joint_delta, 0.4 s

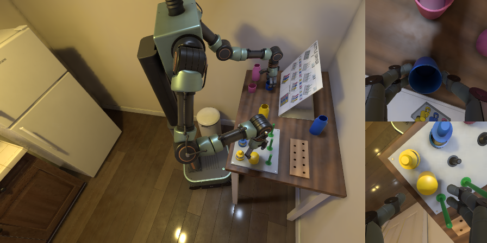R joints -23 33 118 31 -91 -19, 300 -344 124, -1 1 -100, 83 56 0, 69, tips 0 -44 145, 12 43 146, -12 43 146. L joints 29 -4 49 -4 -78 -88, 558 197 47, 0 0 -100, 1 100 0, 45, tips 0 31 145, 12 -30 146, -12 -32 147. Torso joints 940. Base. Camera 111 -768 994, -16 62 -77, 97 -4 -23

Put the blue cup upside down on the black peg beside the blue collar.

R511515526547474537501t500500500i500500500m500500500 L477497605504416494485t500487497i500510498m500512498 B500500500
